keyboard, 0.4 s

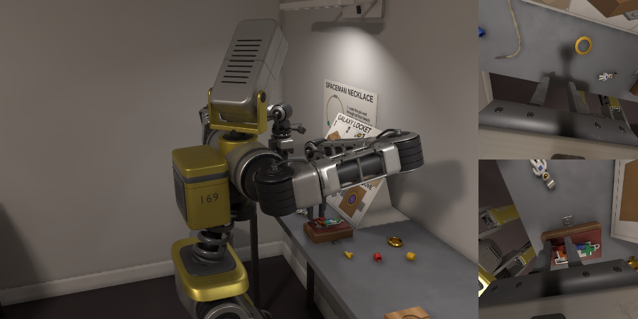R 207 581 1120, 0 100 0, 97 0 25, 26. L 131 526 1380, 0 100 0, 25 0 -97, 35. Base. Camera 636, -1 33 94, 100 4 0

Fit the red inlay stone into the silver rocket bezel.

R> a2 r10 w3 k4 j3 x9
